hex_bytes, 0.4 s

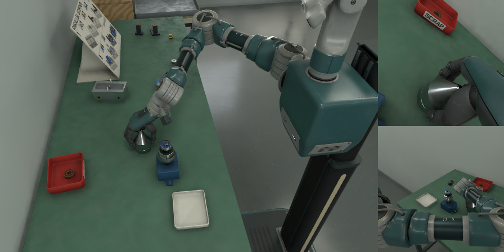R -168 785 744, 0 100 0, -99 0 -13, 49, tips 15 16 124, 24 79 125, 6 80 125, -10 41 58, -21 40 53. Base. Camera 821, 0 69 72, 100 1 0

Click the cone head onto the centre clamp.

7FD806709800800800A608008008008008008008008008007F48097FC800800800800800800
